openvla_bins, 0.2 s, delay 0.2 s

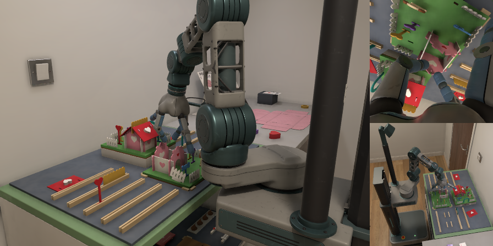R -52 47 1054, -15 90 41, -81 12 -57, 20, tips 0 -20 157, 123 0 139, 0 20 157, -124 0 138. Base. Camera 470, 0 -96 -27

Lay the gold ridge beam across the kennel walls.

101 132 113 116 173 131 33 128 128 128 128 128 128 128 128 128 128 128 128 128 128 128
